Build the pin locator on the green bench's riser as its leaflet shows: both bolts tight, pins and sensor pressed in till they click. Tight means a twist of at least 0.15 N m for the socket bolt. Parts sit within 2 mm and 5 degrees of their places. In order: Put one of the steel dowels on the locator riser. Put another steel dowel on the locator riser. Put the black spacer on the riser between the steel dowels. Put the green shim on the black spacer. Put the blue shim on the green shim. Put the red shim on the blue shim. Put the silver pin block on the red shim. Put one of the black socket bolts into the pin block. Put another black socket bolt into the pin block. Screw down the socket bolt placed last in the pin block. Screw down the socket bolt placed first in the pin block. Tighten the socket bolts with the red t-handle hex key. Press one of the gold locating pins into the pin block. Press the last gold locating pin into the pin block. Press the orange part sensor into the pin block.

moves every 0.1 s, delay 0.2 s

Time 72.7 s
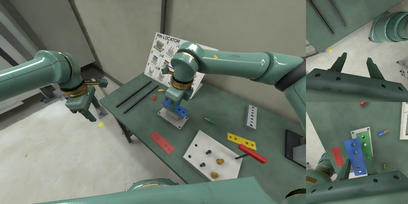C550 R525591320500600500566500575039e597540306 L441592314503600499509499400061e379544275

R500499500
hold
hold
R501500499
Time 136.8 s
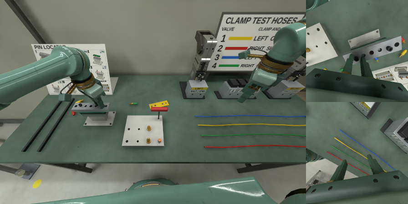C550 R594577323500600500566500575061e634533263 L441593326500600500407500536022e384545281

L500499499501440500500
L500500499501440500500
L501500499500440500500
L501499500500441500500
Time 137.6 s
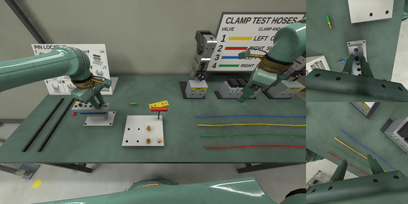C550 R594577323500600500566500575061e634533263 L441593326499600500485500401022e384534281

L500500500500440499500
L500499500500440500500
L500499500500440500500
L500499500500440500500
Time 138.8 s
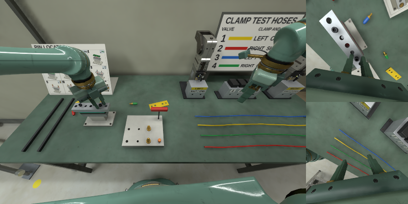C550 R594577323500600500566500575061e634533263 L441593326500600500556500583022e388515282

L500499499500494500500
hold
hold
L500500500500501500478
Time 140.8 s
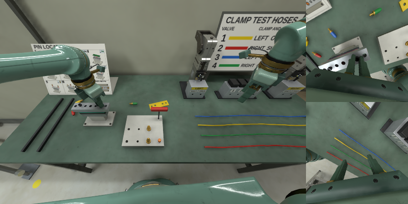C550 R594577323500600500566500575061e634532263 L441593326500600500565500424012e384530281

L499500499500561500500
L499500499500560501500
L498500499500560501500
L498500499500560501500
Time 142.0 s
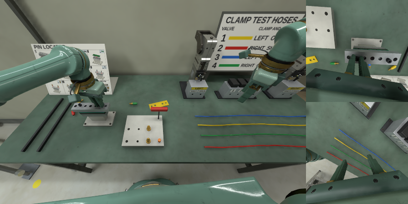C550 R594577323500600500566500575061e634532263 L441593325500600500408500540012e384548281

L499500501500522501510
L499500500500505500500
hold
L500500499501487500500
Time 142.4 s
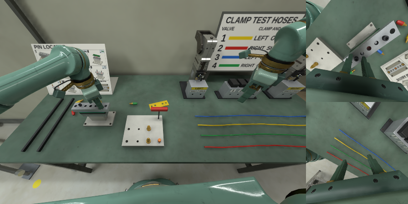C550 R594577323500600500566500575061e634532263 L441593326500600500442500581022e385550281

L500500499501463500500
L500500499500446500500
L500500500500440500500
L500500500500439500500
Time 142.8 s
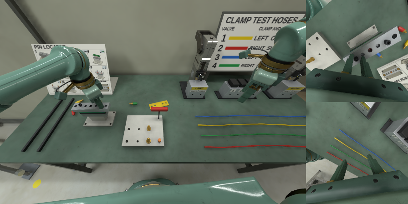C550 R594577323500600500566500575061e634532263 L441593326500600501424500565022e384549281

L500500499501439500500
L500500499501440500500
L500500500500440500500
L501500500500440500500
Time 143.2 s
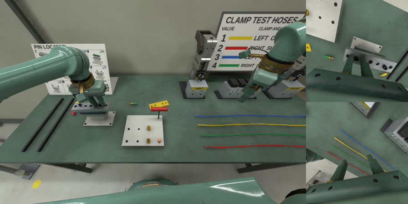C550 R594577323500600500566500575061e634532263 L441593325500600501405500470022e383541281

L501500500500440500500
L500500500500440500500
L500500500500440500500
L500500500500440500500
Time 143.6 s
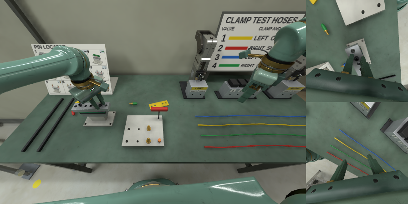C550 R594577323500600500566500575061e634532263 L441593326500600500464500407022e383535281

L500500500500440500500
L501500500501440500500
L501500500501440500500
L500500500500440500500
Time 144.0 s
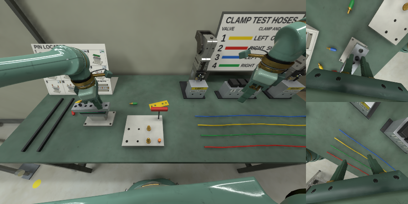C550 R594577323500600500566500575061e634532263 L441593326500600500540500408022e384531281

L500500500500440500500
L500500501500440500500
L500500501500440500500e505482501
L500500500501440500500
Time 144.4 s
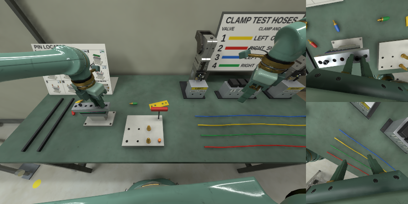C550 R594577323500600500566500575061e634532263 L441593326500600500597501474022e385525281

L499500501501440500500
L499500501500440500500
L499500500500440500500
L499500500501453500500
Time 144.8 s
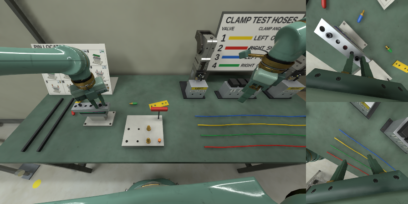C550 R594576323500600500566500575061e634532263 L441593326500600500573500568022e388517282

L500500500500477500500
hold
L500500499500500500500
hold
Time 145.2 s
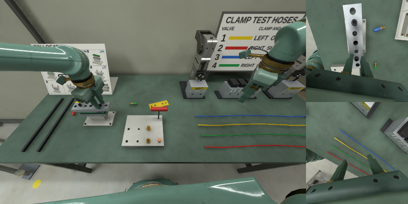C550 R594576323500600500566500575061e634532263 L441593326500600500528500596022e389514282

hold
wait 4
L499500499500500500478
hold
L500500499
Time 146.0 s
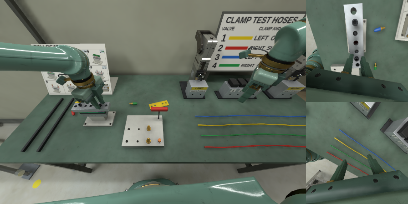C550 R594576323500600500566500575061e634532263 L441593326500600500528500596022e389514281

hold
hold
hold
hold
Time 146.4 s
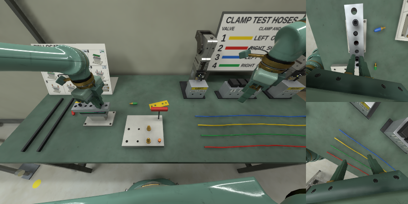C550 R594576323500600500566500575061e634532263 L441593326500600501528500596012e389513281

hold
L500500500500513500500
L500500500500537500500
L500500499500554500500
L501500499500560500500
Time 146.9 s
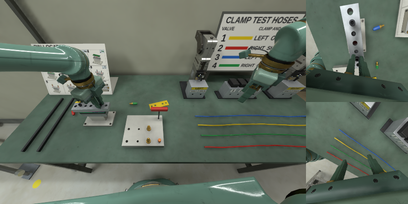C550 R594576323500600500566500575061e634532263 L441593326500600500551500586012e388515281

L501500499499560500500
L501500499499560500500
L500500498500560500500
L500500498500560500500
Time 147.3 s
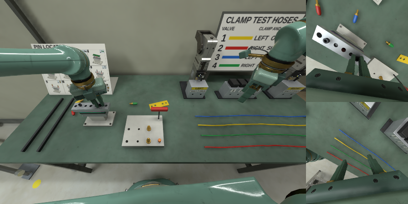C550 R594576323500600500566500575061e634532263 L441593326500600500599500515012e386522281

L500500498499560500500
L500500498499560500500
L499500498500560500500
L499501497500560500500
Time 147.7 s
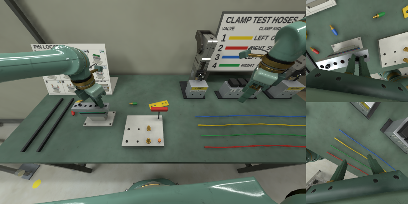C550 R594576323500600500566500575061e634532263 L441593326500600500573500431012e384528281

L499501498500560501500
L498501498500560501500
L498501498499560501500
L498501498499560501500
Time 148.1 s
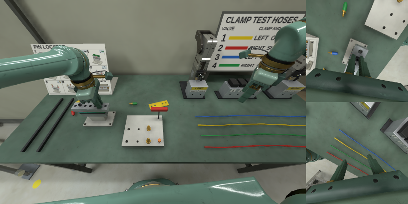C550 R594577323500600500566500575061e634532263 L441593325500600501503501400012e383533281

L498501498500560501500
L498501499500560500500
L497501499499560500500
L497501499500560501500
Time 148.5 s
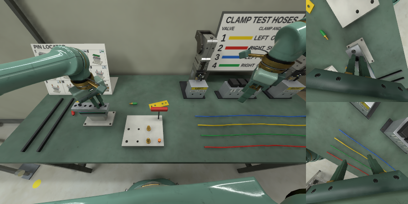C550 R594577323500600500566500575061e634532263 L441593325500600501424501435012e383538281

L498501499500560501500
L498501500500561501500
L498501500500561501500
L498501500500560500500
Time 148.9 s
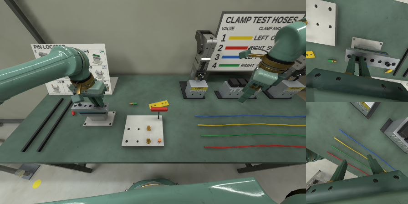C550 R594576323500600500566500575061e634532263 L441593325500600500404500530012e384546281

L498501500500547500500
L498501500500524501500
hold
hold
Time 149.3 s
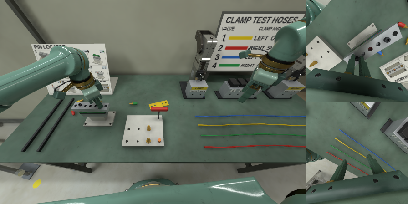C550 R594576323500600500566500575061e634532263 L441593325500600501440500580013e384550280

L499501500500499500515
hold
hold
hold
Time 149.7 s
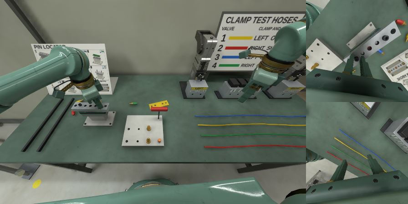C550 R594576323500600500566500575061e634532263 L441593326500600501442500582027e384550281

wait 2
L500493500500497500500
L499486500500491500500
L496488499500473500500
L493495499500455500500
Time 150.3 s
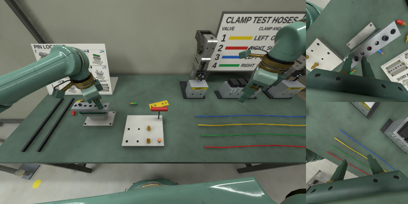C550 R594576323500600500566500575061e634532263 L441592326500600500441500581027e384549281

L492499500500447500500
L492499500500445500500
L492499499500444500500
L492499499501444500500
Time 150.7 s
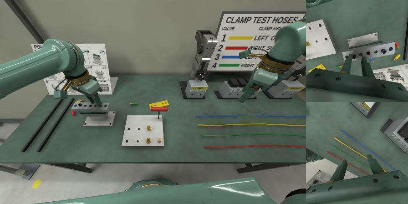C550 R594576323500600500566500575061e634532263 L438589326500600500404500527027e382542279

L491499499501444500500
L491499500500445500500
L492499500500445500500
L492499500500445500500
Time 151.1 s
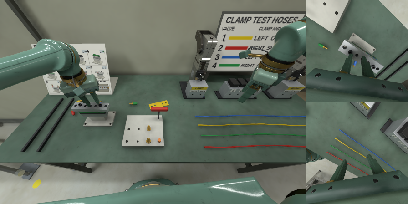C550 R594576323500600500566500575061e634532263 L434589326500600501410500455027e380538277

L492499499500444500500
L492499499500444500500
L492499499500444500500
L491499500500444500500
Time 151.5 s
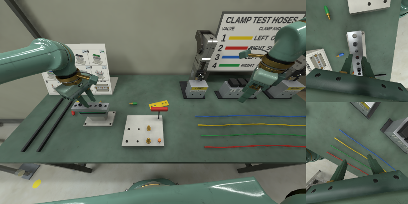C550 R594576323500600500566500575061e634532263 L431589326500600500472500404027e378533275

L491499500500444500500
L492499499500444500500
L492499499500444500500
L492499499500444500500e499489496
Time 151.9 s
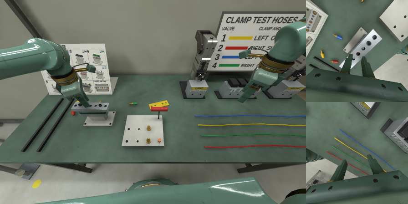C550 R594576323500600500566500575061e634532263 L427589326500600500561500421027e377528272

L492500500500445500500e500487497
L492499500500445500500
L492499499500445500500
L491499499500444500500
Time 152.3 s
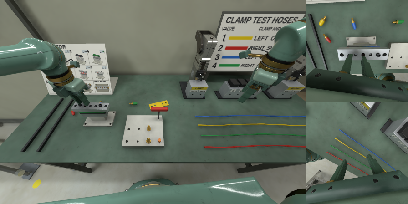C550 R594576323500600500566500575061e634532263 L423589326500600500600500492027e377523271

L491499499500444500500
L492500500500446500500
L494501500500454501500
L495502499500465501500
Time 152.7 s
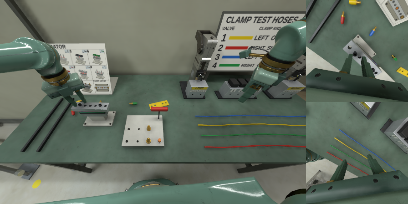C550 R594576323500600500566500575061e634532263 L420588326500600500573500569027e376519269

L497507499501481500500
L499511499501494500500
L500508499500499500500
hold
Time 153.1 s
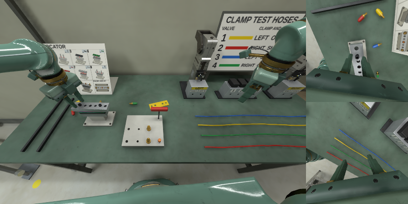C550 R594576323500600500566500575061e634532263 L418591326500600501538500593027e376519268

hold
hold
L500500500500500500473
hold
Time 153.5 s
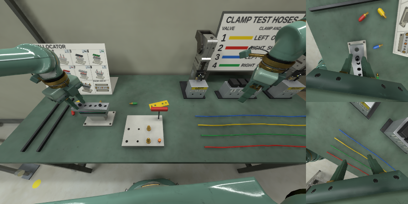C550 R594576323500600500566500575061e634532263 L418592326500600500537500593027e376519269

hold
hold
L499500499500504500500
L499500499500525500500
